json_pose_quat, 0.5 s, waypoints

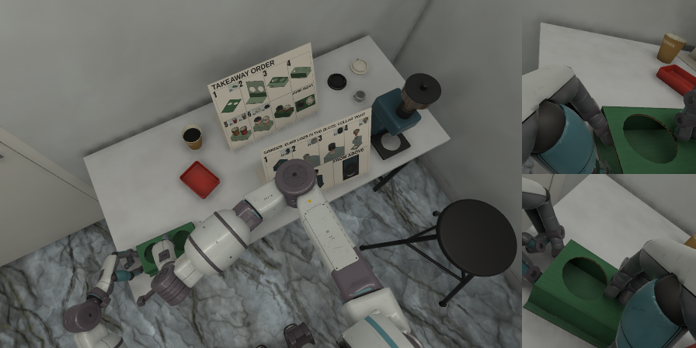R 588 157 858, -5 0 -100, 99 -11 -5, 74, tips 21 11 154, 30 105 154, 6 105 154. L 654 252 814, -9 -74 -67, -99 11 1, 9, tips 5 -35 152, 24 -73 155, 9 -54 93. Base. Camera 335 -29 2030, 29 -19 -94, -52 -85 1
{"right": {"position": [0.588, 0.157, 0.858], "rotation": [0.015, -0.746, -0.665, 0.019], "gripper": 0.074, "thumb": [0.021, 0.011, 0.154], "index": [0.030, 0.105, 0.154], "middle": [0.006, 0.105, 0.154]}, "left": {"position": [0.654, 0.252, 0.814], "rotation": [0.307, 0.612, -0.677, 0.270], "gripper": 0.009, "thumb": [0.005, -0.035, 0.152], "index": [0.024, -0.073, 0.155], "middle": [0.009, -0.054, 0.093]}, "base": [0.000, 0.000, 0.000]}

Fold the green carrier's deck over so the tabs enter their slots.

{"right": {"position": [0.586, 0.157, 0.868], "rotation": [0.023, -0.746, -0.665, 0.027], "index": [0.030, 0.105, 0.155], "middle": [0.006, 0.106, 0.155]}, "left": {"position": [0.658, 0.283, 0.826], "rotation": [0.306, 0.610, -0.679, 0.271], "gripper": 0.000, "thumb": [0.021, -0.044, 0.153], "index": [0.023, -0.072, 0.155], "middle": [0.009, -0.054, 0.094]}}
